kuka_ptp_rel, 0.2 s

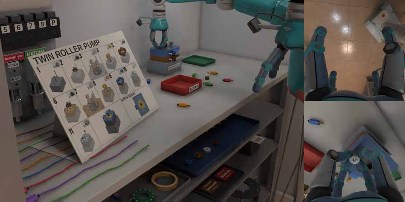R joints 92 79 -108 43 120 -84 118, 478 -664 133, 0 0 -100, -77 -63 0, 14, tips 0 -13 122, 14 0 122, 0 14 122, -13 0 122. L joints 88 69 -50 105 -72 112 -30, 418 280 266, 0 0 -100, 0 -100 0, 126, tips 0 73 123, 73 0 123, 0 -73 123, -73 0 123. Torso joints 409. Base. Camera 808 845 484, -18 -91 -37, -98 19 1

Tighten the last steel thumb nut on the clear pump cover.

R: PTP_REL {A1 0.15, A2 -0.26, A3 -0.30, A4 -0.16, A5 -0.17, A6 -0.11, A7 23.02}
R: GRIP(0.0)
R: SET_thumb({thumb_x 0.0, thumb_y -7.0, thumb_z 5.0})
R: SET_index({index_x 10.5, index_y 0.5, index_z 7.2})
R: SET_middle({middle_x 0.0, middle_y 10.3, middle_z 7.1})
R: SET_ring({ring_x -10.7, ring_y 0.5, ring_z 7.6})
